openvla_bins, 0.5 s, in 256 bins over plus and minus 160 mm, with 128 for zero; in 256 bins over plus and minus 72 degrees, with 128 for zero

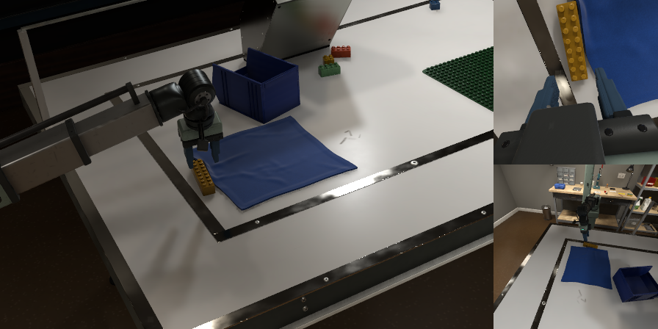R -106 -15 1686, 1 68 73, 95 -23 21, 51. Camera 993, -9 -83 -54

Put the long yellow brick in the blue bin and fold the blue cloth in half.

124 140 150 128 128 128 139
